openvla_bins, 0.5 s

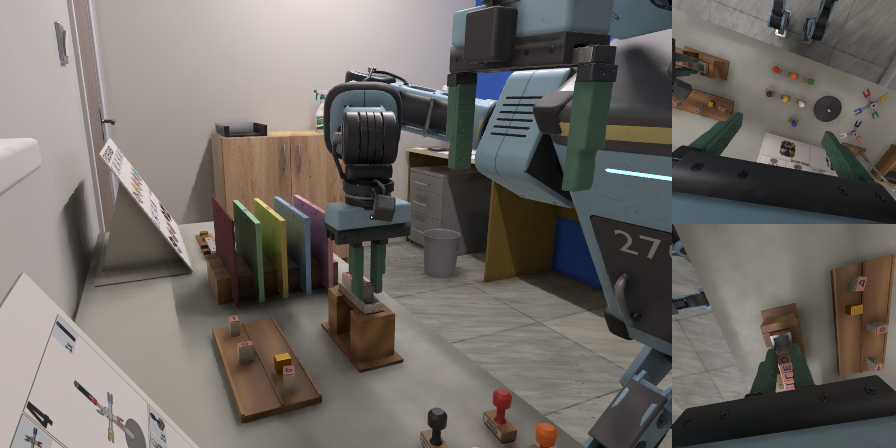R 44 87 672, 0 97 26, -92 10 -37, 19. L 143 -49 381, 1 97 26, 46 23 -86, 110. Base. Camera 365, -1 -97 -26

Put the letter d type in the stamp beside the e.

127 130 129 128 128 128 0 128 128 128 128 128 128 255 128 128 128
